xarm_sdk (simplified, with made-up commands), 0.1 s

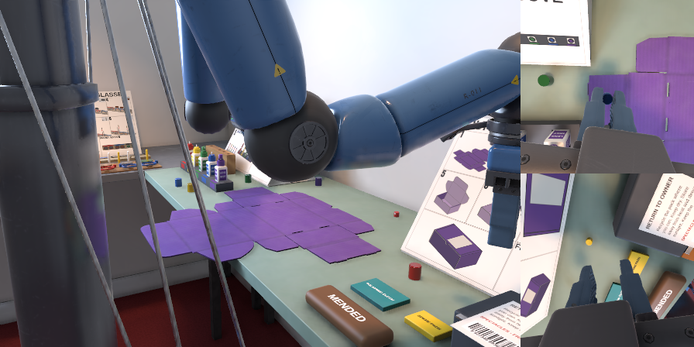R 510 -83 146, -1 0 -100, -58 -82 0, 30. L 184 631 135, 41 12 -91, 28 -96 0, 11. Base. Camera 173 -623 366, 2 97 -24, 100 -2 -1
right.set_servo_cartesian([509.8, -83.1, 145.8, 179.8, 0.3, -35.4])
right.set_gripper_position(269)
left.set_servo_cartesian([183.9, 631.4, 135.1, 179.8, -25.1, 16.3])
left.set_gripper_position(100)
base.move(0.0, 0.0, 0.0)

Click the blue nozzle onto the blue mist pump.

right.set_servo_cartesian([509.9, -83.1, 145.8, 179.7, 0.2, -35.4])
left.set_servo_cartesian([139.6, 658.4, 141.8, 180.0, -24.8, 16.4])
left.set_gripper_position(0)
base.move(0.1, 0.0, 0.0)
